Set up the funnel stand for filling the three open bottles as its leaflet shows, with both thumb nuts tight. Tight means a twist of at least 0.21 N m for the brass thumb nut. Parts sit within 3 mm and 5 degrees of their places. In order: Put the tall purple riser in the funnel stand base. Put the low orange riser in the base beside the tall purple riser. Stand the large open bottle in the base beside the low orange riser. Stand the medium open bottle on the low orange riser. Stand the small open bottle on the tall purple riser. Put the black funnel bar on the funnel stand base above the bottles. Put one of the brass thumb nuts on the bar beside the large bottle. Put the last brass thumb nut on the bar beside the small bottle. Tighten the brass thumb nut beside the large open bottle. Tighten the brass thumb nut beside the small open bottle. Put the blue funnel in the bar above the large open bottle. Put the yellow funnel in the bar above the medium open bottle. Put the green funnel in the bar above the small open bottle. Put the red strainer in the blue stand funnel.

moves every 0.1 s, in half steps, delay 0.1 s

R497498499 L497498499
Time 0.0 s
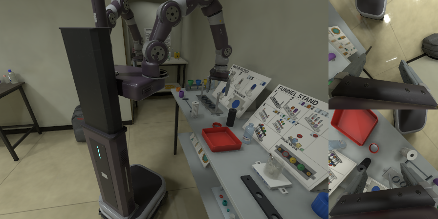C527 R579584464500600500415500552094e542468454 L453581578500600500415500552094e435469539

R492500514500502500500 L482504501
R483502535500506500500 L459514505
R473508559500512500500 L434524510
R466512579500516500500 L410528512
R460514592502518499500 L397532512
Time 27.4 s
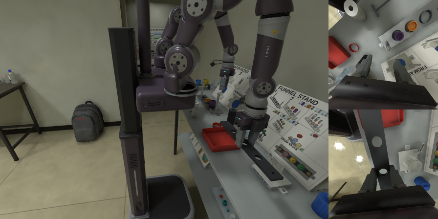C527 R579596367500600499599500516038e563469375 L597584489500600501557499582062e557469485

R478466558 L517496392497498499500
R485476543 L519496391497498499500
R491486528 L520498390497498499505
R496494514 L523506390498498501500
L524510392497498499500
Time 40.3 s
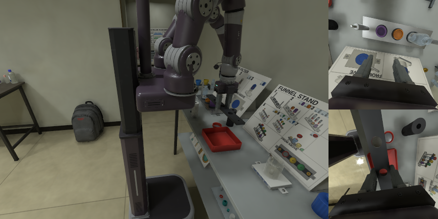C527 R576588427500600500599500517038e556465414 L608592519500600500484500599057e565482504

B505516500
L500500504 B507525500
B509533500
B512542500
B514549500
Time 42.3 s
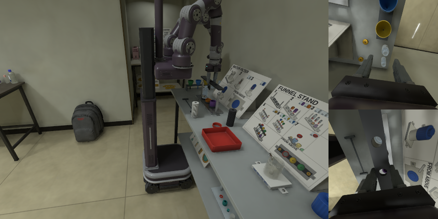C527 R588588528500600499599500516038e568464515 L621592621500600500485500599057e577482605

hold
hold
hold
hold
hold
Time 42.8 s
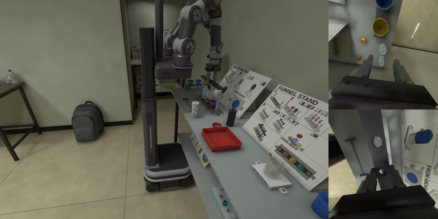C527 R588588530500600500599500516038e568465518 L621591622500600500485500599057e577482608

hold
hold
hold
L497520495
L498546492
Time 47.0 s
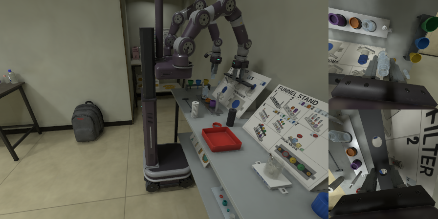C527 R632581525500600500599500516038e586473511 L603582570501600501485499599032e564466578

L458498402
L458508402
L459524404
L464540408
L470560423
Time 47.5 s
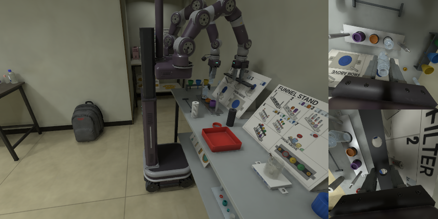C527 R632581525500600500599500516038e586473511 L592584541500600501485499599032e559467563

L477576439
L484582463
R498498501 L487578482
L492560493
L495538498
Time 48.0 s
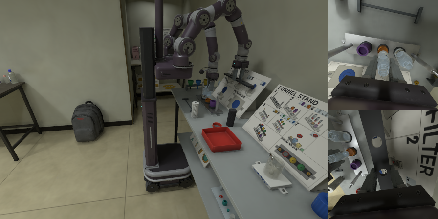C527 R632581524500600500599500516038e586473511 L587604530499600501485499599032e564482549

L496518500
hold
hold
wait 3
R498496504 L498500504
hold
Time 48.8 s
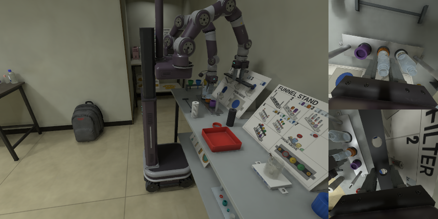C527 R632581525500600500599500516038e586473511 L587608529500600500486500599032e565486547

R498496504
hold
hold
hold
L500502500
L502506499
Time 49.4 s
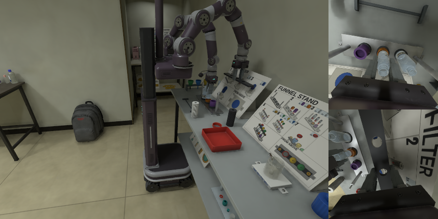C527 R632581525500600500599500516038e586473511 L587608530500600500486500599032e565486547

L503508501500498500500
L503508501
L498508501
L497508502
R497498502 L498508501
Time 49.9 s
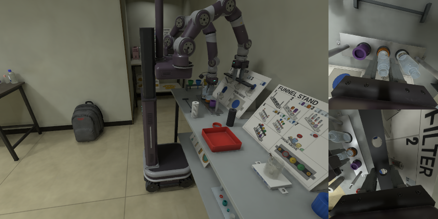C527 R632581525500600500599500516038e586473511 L588611530500600500485500599032e567489547

L498506501
L498506501
L497506499
hold
hold
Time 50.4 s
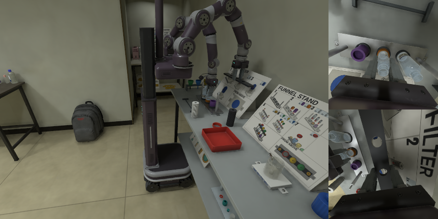C527 R632581525500600500599500516038e586473511 L588613529500600500485500599032e567491546

hold
L498502501500500500516
hold
L498500501
hold
R500494488 L498486501
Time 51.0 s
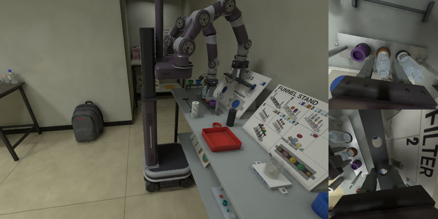C527 R632581525500600500599500516038e586473511 L588613529500600500485500599048e567491546

R503488464 L498464501
R506480437 L499444503
R510470416 L498432505
R512468408 L507434521
R513470412 L523446545
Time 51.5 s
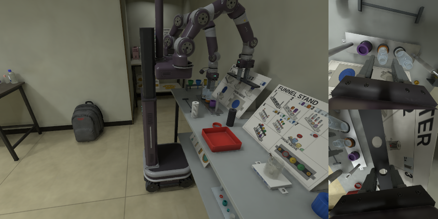C527 R634577510500600501599500517038e586470504 L588600530500600500485500599048e564482549

R511476430 L536460567
R507482452 L543472584
R503488473 L548480592
L548486592
L546488593
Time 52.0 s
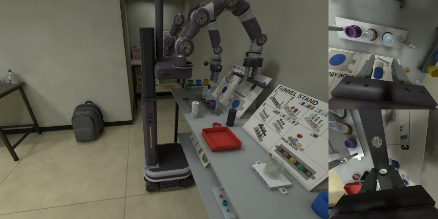C527 R637572495500600500599500516038e585468495 L599592550500600499485501599048e566474563

L543494593
L543498593
L545502596
R497496499 L547504600502500499504
L547504600
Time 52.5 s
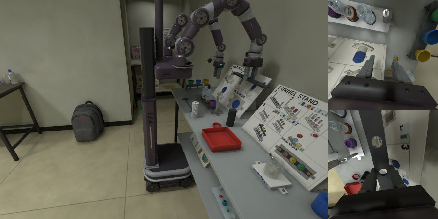C527 R637572495500600500599500516038e585468495 L611591572499600499485501599048e573475579

L548506597502500499497
L550508596
L549512594
R498498501 L545516592
L544522590
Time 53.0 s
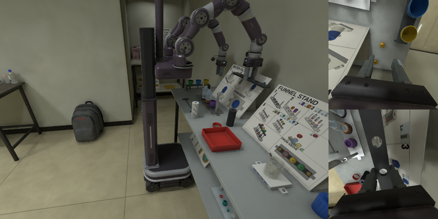C527 R637572495500600500599500516038e585468495 L625594601499600499485501599049e580482594

L548530590
L548536585
L541542576
L527540556
L513532532
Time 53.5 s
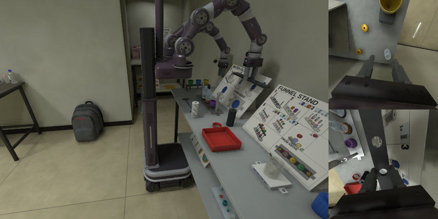C527 R637572495500600500599500516038e585468495 L637603623499600499485501599049e587498607

L505520513
L500508504
hold
L497500499
hold
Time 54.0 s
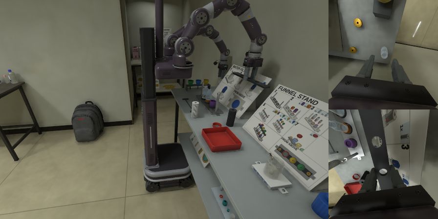C527 R637572495500600500599500516038e585468495 L639607625500600500485500599049e588504610

hold
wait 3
L494518501
L491540505
R497498499 L494548506
L496546505
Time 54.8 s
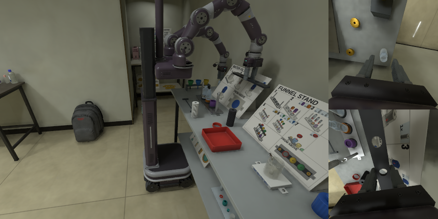C527 R637572495500600500599500516038e585468495 L638613626499600500485500599049e589507610

L497544502
L496544500501500497500
L496536500
L497526499
L497514499
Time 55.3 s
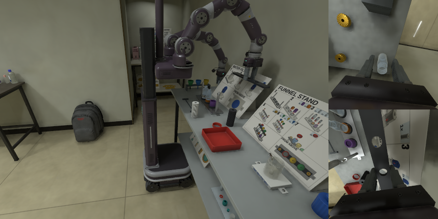C527 R637572495500600500599500516038e585468495 L638624627500600500485500599049e590517611

hold
hold
L500498500500500500485
L497498499
hold
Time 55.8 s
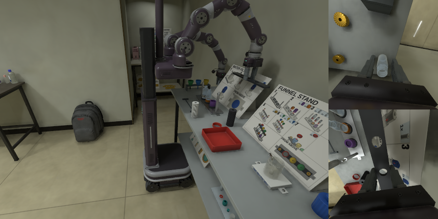C527 R637572495500600500599500516038e585468495 L638626626500600500485500599034e590519611

L497498499
hold
L497498499500500500482
hold
hold
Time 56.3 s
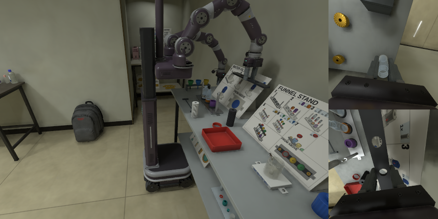C527 R637572495500600500599500516038e585468495 L637626626500600500485500599026e590519611

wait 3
L497474499
L496446500
L492422491
L487412477
L480414456
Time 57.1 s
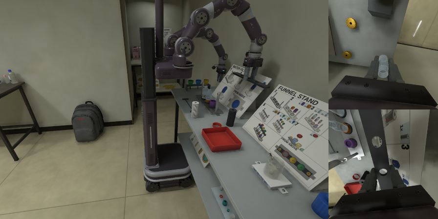C527 R637572495500600500599500516038e585468495 L637614625501600500485500599026e589510611

L472424438
L467434422
L464444412
L459454408
L457462407
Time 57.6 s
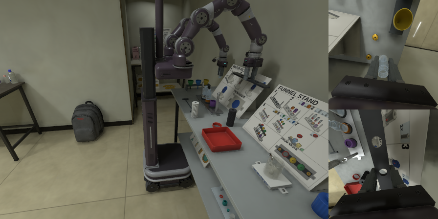C527 R637572495500600500599500516038e585468495 L629596606501600501485499599026e583488600

L456468406
L457472403
L457478403
L458482406
L457482405
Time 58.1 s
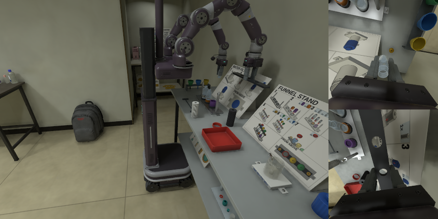C527 R637572495500600500599500516038e585468495 L619588580501600501485499599026e575477584

L457482403
L457490403
L456498406
L454502407
L455504404
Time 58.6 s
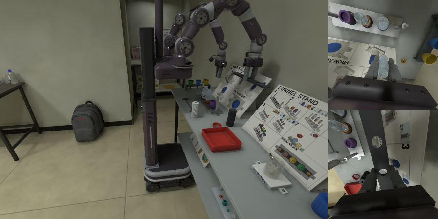C527 R637572495500600500599500516038e585468495 L609586557500600501485499599026e569473570

L457506403
L459508404
L458518402
L455530404
L455544408
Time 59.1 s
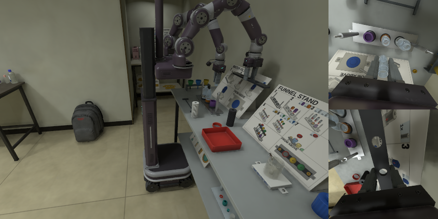C527 R637572495500600500599500516038e585468495 L597590528500600501485499599026e563476554

L458554418
L470564439
L483568461
L492554482
L494534494
